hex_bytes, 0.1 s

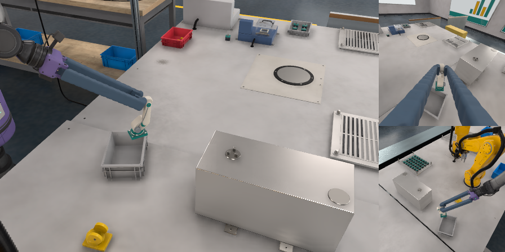R -174 599 887, 73 62 28, 37 -1 -93, 18. Camera 912, 0 63 78, 100 0 0

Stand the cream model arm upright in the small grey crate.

74477E7ED800800800FFB
